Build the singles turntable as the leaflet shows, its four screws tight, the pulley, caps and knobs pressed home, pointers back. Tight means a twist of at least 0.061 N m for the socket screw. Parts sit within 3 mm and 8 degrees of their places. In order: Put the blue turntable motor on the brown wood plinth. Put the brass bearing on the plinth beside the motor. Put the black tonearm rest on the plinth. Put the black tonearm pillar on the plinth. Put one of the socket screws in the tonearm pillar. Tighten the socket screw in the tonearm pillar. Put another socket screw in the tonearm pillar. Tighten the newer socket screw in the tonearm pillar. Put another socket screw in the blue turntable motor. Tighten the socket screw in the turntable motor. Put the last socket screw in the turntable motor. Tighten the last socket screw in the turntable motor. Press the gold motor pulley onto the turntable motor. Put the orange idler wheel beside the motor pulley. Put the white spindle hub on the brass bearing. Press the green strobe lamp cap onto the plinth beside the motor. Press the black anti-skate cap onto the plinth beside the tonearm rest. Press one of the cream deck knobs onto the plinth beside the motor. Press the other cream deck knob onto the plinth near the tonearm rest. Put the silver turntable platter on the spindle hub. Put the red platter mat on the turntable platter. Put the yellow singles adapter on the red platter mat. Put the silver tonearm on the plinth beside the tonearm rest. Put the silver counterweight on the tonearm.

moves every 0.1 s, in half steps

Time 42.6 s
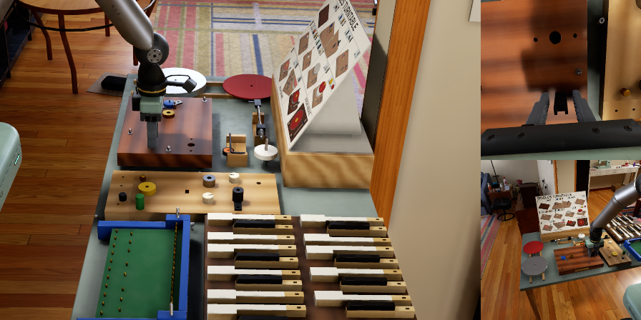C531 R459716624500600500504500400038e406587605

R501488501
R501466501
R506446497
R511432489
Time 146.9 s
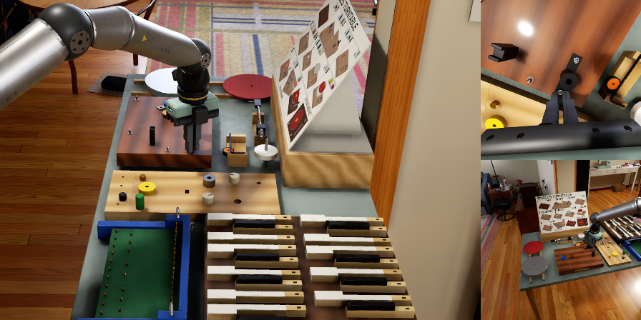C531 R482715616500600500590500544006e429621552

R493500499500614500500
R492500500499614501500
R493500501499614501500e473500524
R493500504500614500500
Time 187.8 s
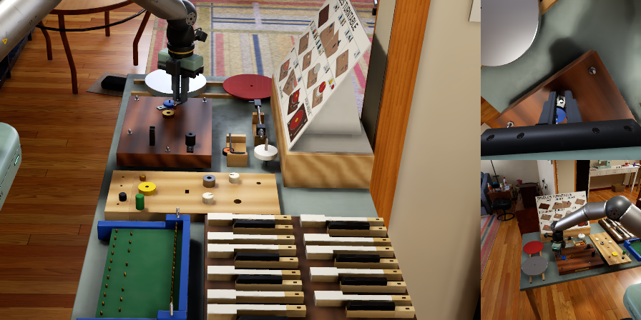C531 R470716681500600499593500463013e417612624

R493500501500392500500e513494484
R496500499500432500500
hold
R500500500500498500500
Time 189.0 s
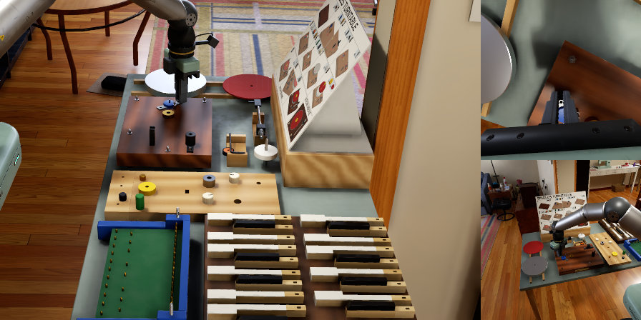C531 R471716680499600500554500416007e413612627

R501500493500616500500
R501500493500610500500
R500500494500568500500
hold
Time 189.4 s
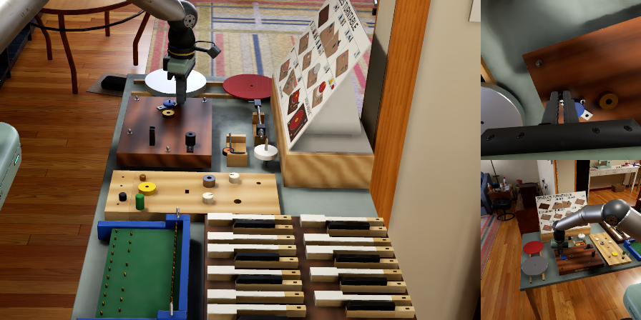C531 R471716679500600501482501402007e409613630

hold
hold
R500500503499452501515e506502497
R500498506499402499505
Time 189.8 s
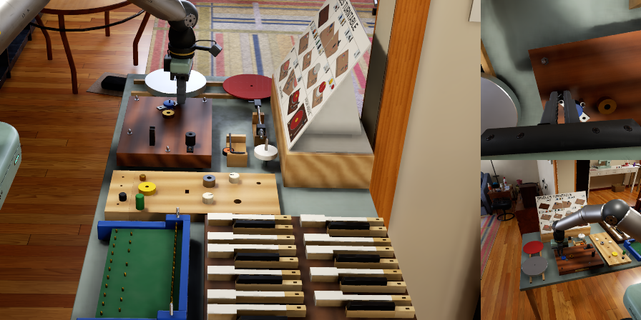C531 R471716679499600500507500400022e410613630

R499498507500384500500
R496500507500382500500
R497500506500382500500
R493500504500384500500
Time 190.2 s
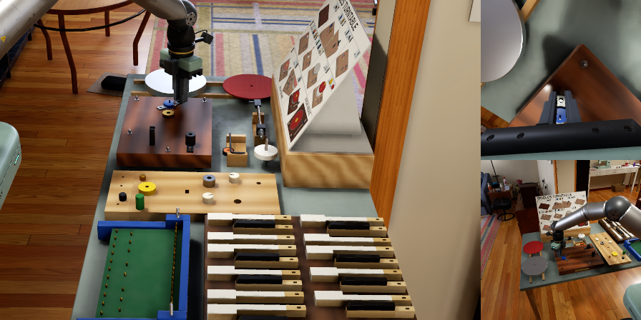C531 R471716681500600500582500443012e415612626

R494500503500384500500
R493500501500392500500
R496498501500432500500
hold
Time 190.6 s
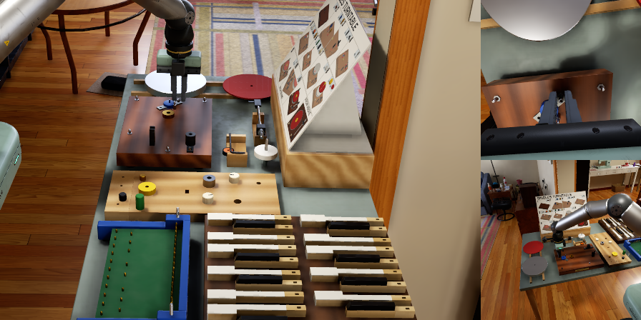C531 R469716681500600500600500503012e419611621

hold
hold
R504502499500550500488
R507502499500598500500e478504523
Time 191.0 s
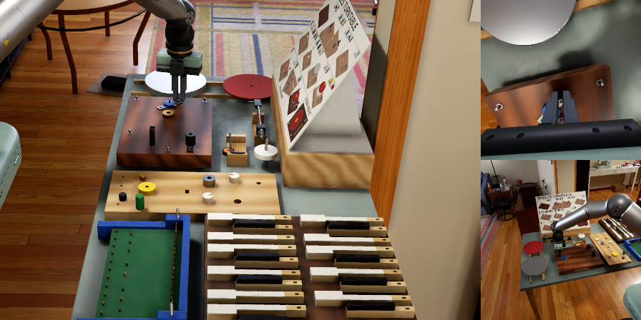C531 R470716681500600500597500478007e419612622

R508502497500616500500
R507502496500618500500
R506502494500616500500
R504502493499616499500
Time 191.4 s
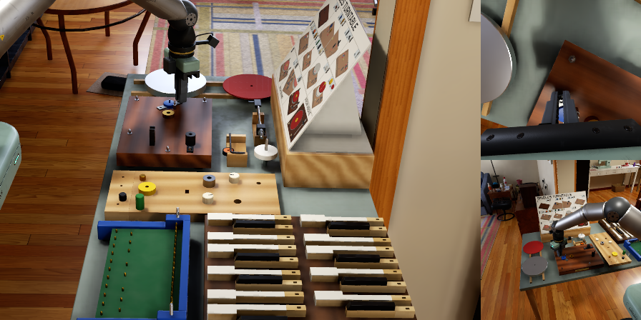C531 R471716680499600500544501410007e414612627

R504502493499616499500
R501502493500610500500
R501502496500568500500
hold
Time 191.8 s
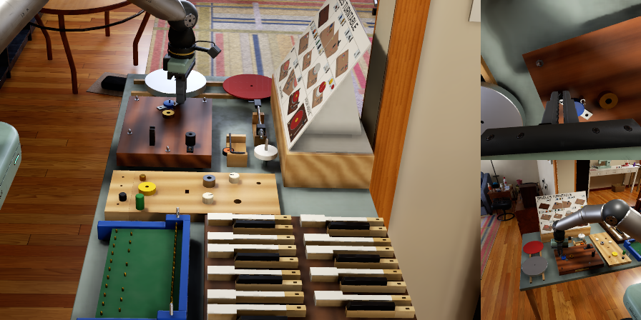C531 R471716679499600501482500402007e409613630

hold
R501502499499500499500
hold
hold
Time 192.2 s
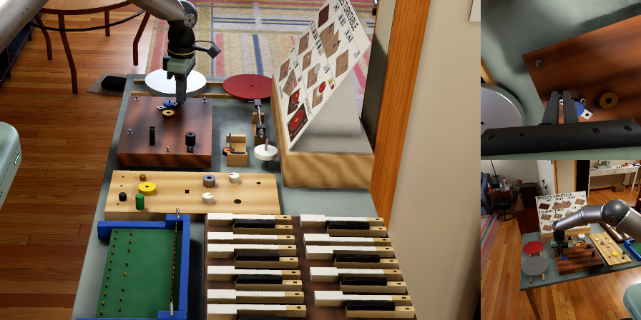C531 R471716679500600500482500402007e409613630

R500502503500450500515
R500502506500402500506e518500487
R499500507500384500500
R497498509500382500500
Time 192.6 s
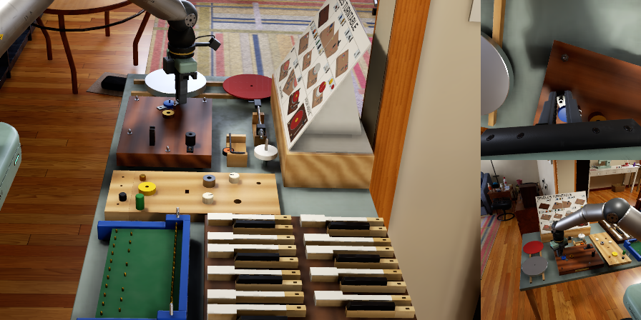C531 R471716680499600500550500413013e412613628

R496498507500384500500
R494498506500384500500
R492498503500384500500
R493500501500392500500
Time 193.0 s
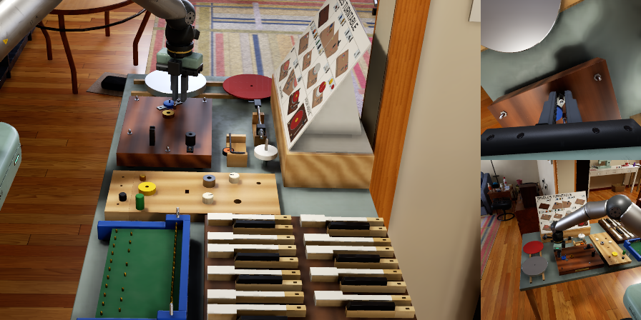C531 R470716681500600499599500483013e417612623

R496500501500432500500
hold
hold
hold
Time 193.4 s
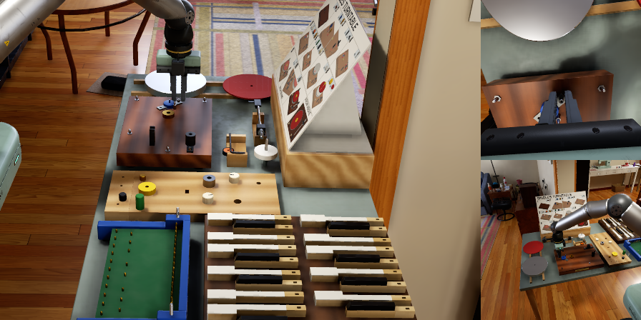C531 R469716682500600499600500503013e419611622

R504502499500550500487
R506502497500598500500e478504523
R506502497500616500500
R507502496500616500500
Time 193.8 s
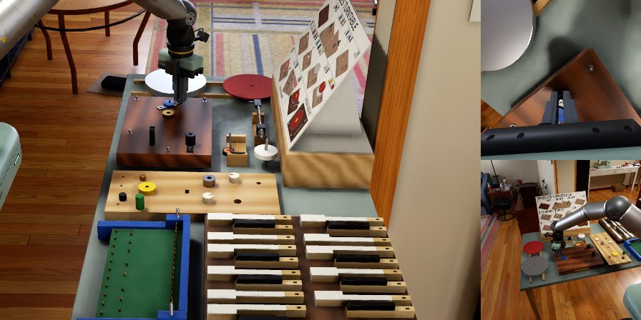C531 R471716681499600500578500438007e416612625

R506502494500616500500
R504500493500616500500
R503500491500616500500
R503500491499610499500
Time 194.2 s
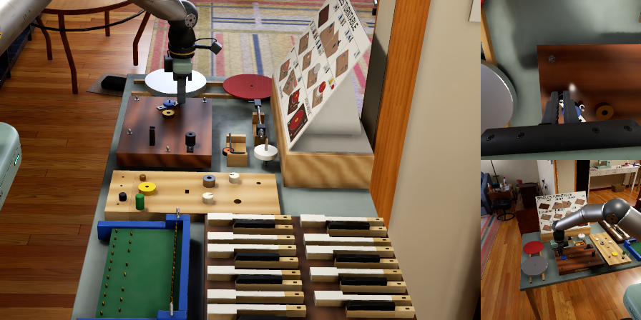C531 R471716679499600501502501400007e411613629

R503500494499568499500
hold
R501500499
R501500499500500500500
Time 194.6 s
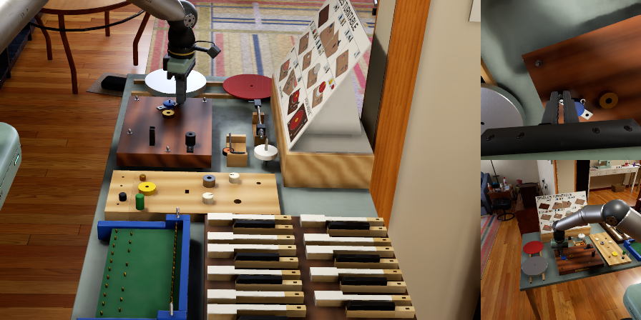C531 R471716679500600500482500402007e409613630

R501500499500492500515
R501500501500450500505
R500500506500406500500e515500490
R499500510500386500500
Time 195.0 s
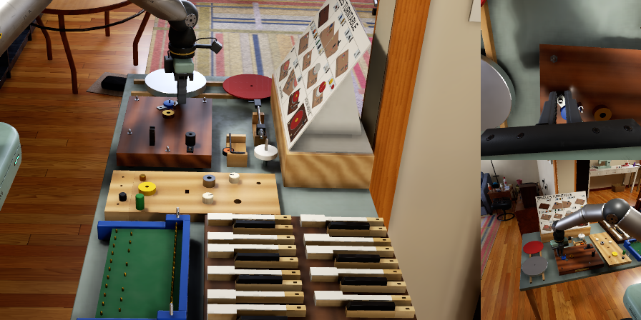C531 R471716680499600500518500402012e411613629

R497502509500382500500
R496500504500384500500
R494500503500384500500
R493500504500384500500
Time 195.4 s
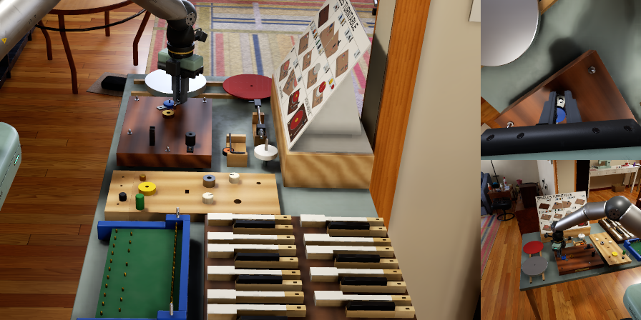C531 R470716681499600499593500463012e416612625

R494500503500392500500
R496498501500432500500
R497500500500476500500
hold
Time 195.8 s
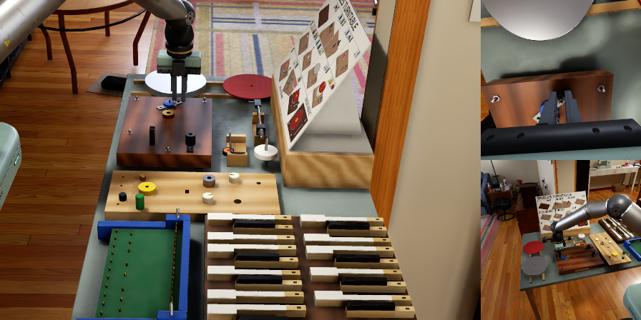C531 R469716681500600499600500503012e419612622

R500500500
R500500500500510500488
R503500500500550500500
R506500500500594500500
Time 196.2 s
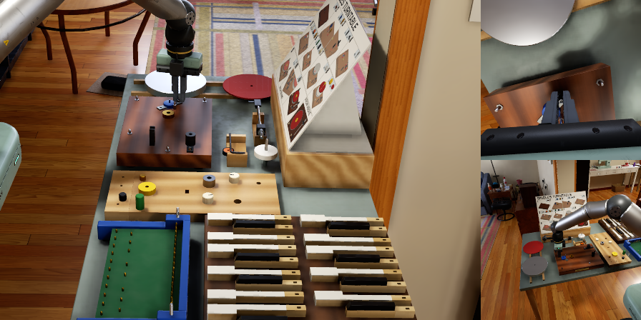C531 R470716681500600499597500477007e418612623

R506500497500612500500
R506500497500616500500e472502523
R506500494500616500500
R503500494499616499500
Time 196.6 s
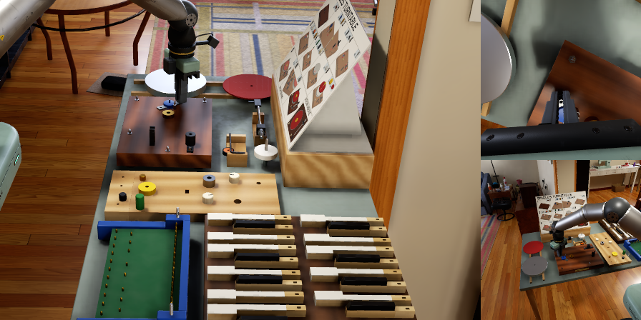C531 R471716680499600500544501410007e413613627

R501500493499616499500
R500500492500608500500
R500500494500568500500
hold
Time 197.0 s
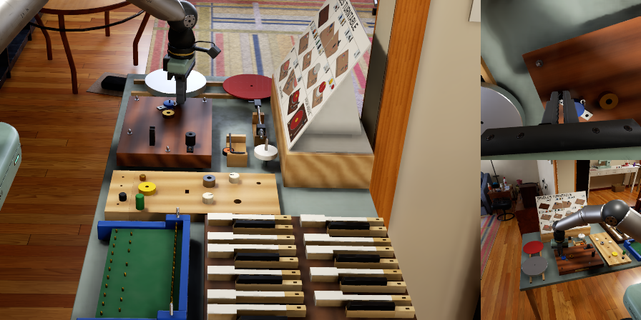C531 R471716679500600501482500402007e409613630

hold
R499500499500500500500
hold
R500500500500492500514
R499500501499450501506
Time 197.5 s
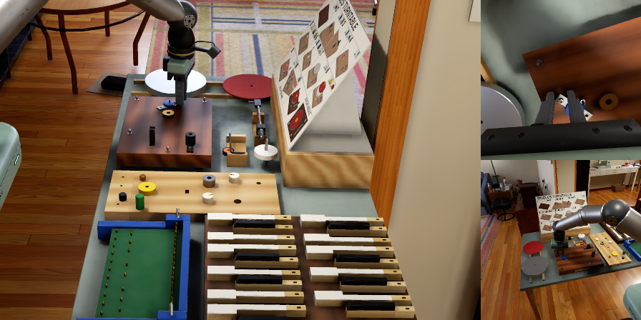C531 R471716679500600500489500401021e409613630

R499498504500406500500
R499498507500386500500
R497498509500384500500
R496500507500384500500e517498486
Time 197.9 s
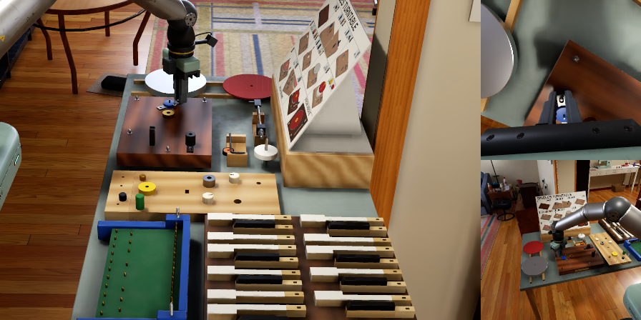C531 R471716681499600500568500426013e414612626

R496500504500384500500
R494500503500382500500
R496500501500392500500
R494500500500432500500
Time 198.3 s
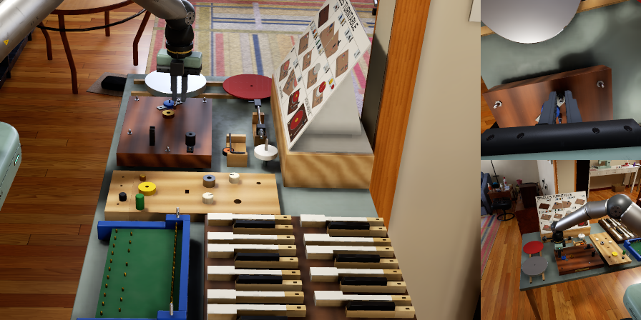C531 R469716681500600499600500499013e418612622

hold
hold
hold
R504500499500550500487
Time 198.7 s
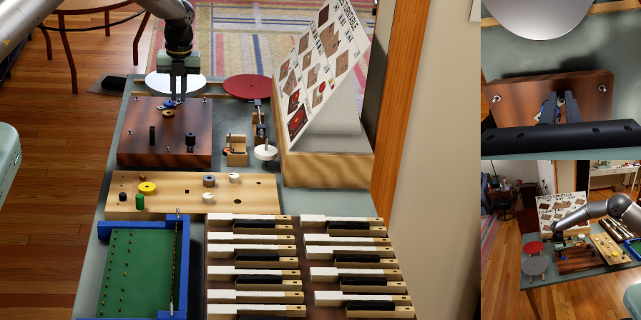C531 R469716681500600499600500498011e419611622

R507500499500598500500
R506500497500616500500
R507500496500618500500
R506502494500616500500
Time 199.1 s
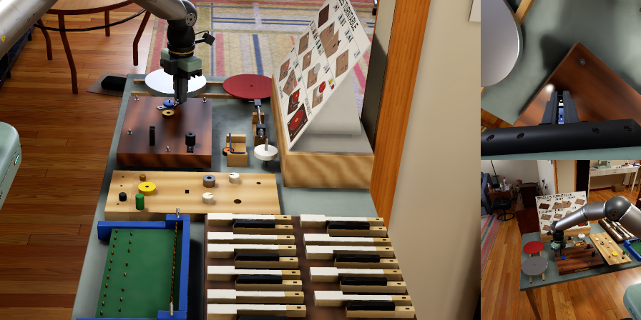C531 R471716680499600500563501422007e415612626

R504502493500616500500
R503502491499616499500e470506524
R503502491499610499500e470506524
R501500493499568499500e483504514
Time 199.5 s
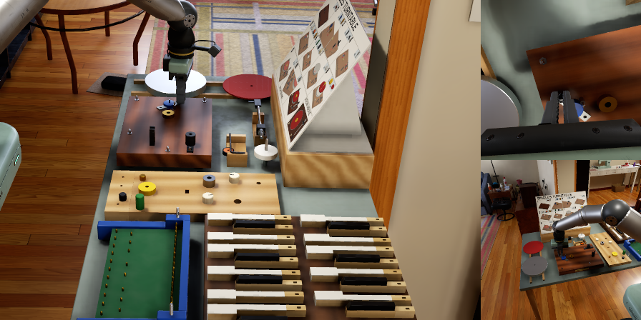C531 R471716679499600501486500401007e409613630

hold
hold
R501500499500500500500
hold
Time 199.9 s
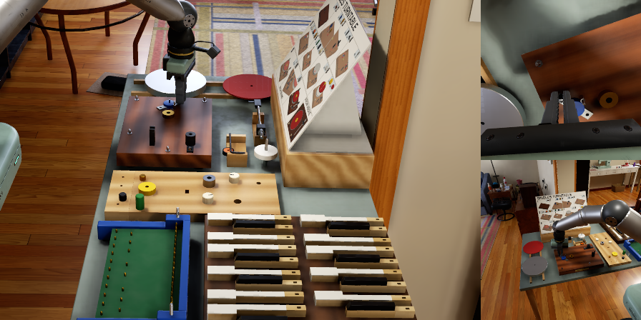C531 R471716679499600501481501402007e409613631

R501500499500490500514
R501500501499448499505
R501500504499406499500
R499500507500386500500
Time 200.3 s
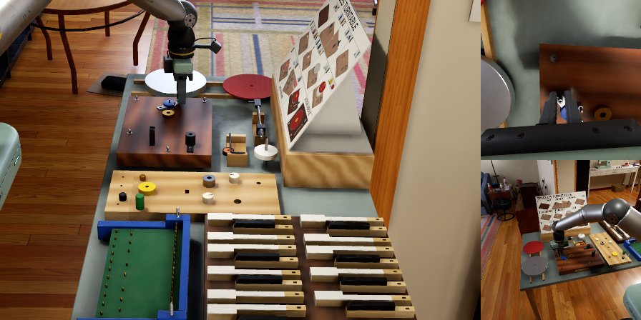C531 R471716679500600500518500402012e411613629

R497500509500382500500
R494498506500384500500
R493498504500384500500
R492500503500384500500e518496484
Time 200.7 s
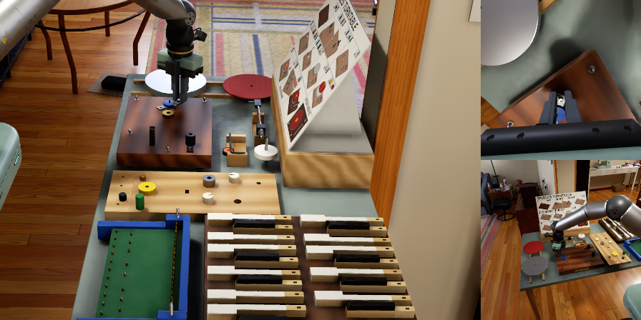C531 R470716681500600500588500452012e416612624

R493502501500392500500e515498487
R496500501500432500500
hold
hold
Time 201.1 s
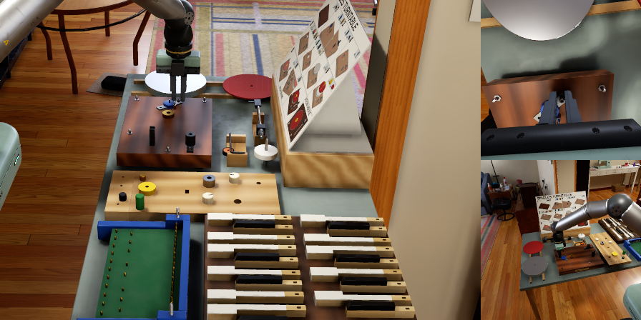C531 R469716681500600500600500503012e418611622

hold
R504500499500550500488
R507500499500598500500
R506500500500614500500
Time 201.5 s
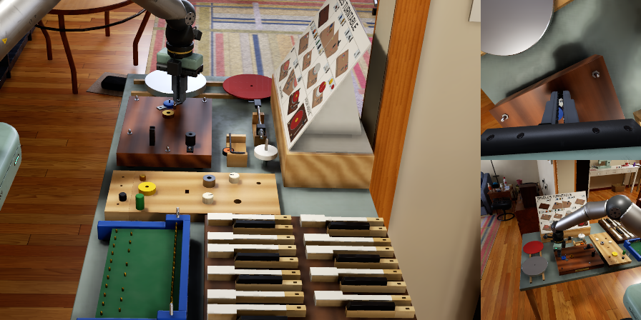C531 R470716681500600500594500467007e417612624

R506500497500616500500
R507500496500618500500
R506502494500616500500
R504502493500616500500
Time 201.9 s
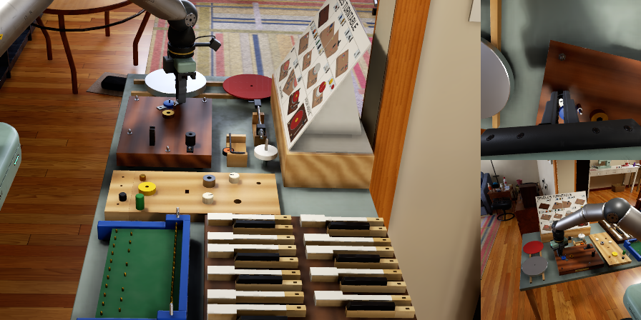C531 R471716680499600500523500403007e412612628

R504502493499610499500
R503502494499568499500
hold
R503502500500504500500
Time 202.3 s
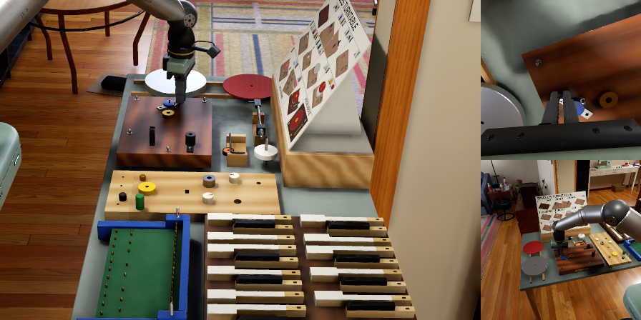C531 R471716679499600500482500402007e409613630

hold
hold
R503502503501448499514
R503502506501400499506e515498487
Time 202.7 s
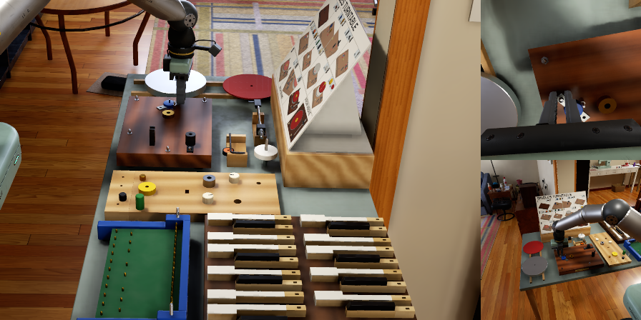C531 R471716679499600500507500400020e410613629

R500502506500382500500
R496500507499380499500
R496498504500382500500
R496500504500384500500
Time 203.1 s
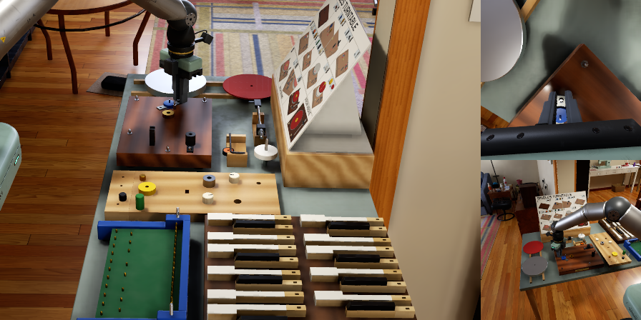C531 R470716681499600499576500435013e415612626

R494500503500384500500
R492500503500392500500
R496498501500434500500
R499500501500476500500
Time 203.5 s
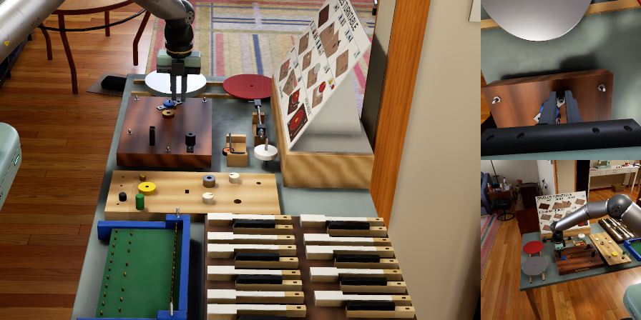C531 R469716681500600499600500503013e419612622

hold
hold
R504500499500550500487
R506500497500600500500
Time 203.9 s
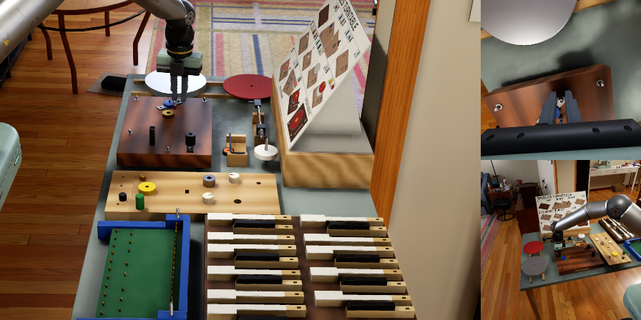C531 R470716681500600499598500478007e418612623

R506500497500616500500
R507500496500616500500e473502524
R506500494500616500500
R504498493500618500500
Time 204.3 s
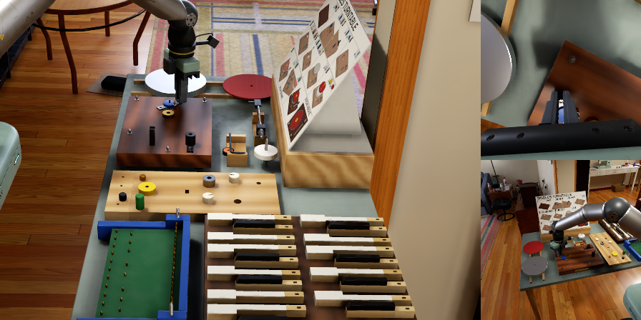C531 R471716680499600500544501410007e413613627

R501498493499618499500
R500498494499608499500
R500498497500566500500
R499498499500524500500
